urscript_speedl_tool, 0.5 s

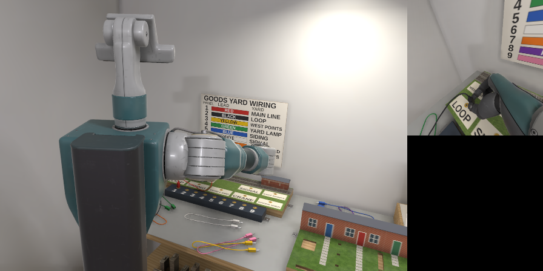R -65 587 1339, -71 71 0, 0 0 100, 1, tips 16 34 125, 16 56 126, 6 45 63, -10 43 56, -22 42 51. Camera 675, 1 30 95, 100 -2 0

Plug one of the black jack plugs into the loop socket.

speedl(in_tool([-0.008, -0.001, 0.010, 0.00, 0.00, 0.00]), a=5)
rq_move(255)
set_thumb([-0.001, -0.002, 0.001])
set_index([-0.001, 0.003, 0.001])
set_middle([0.000, 0.000, 0.000])
set_ring([0.000, 0.000, 0.000])
set_little([0.000, 0.000, 0.000])
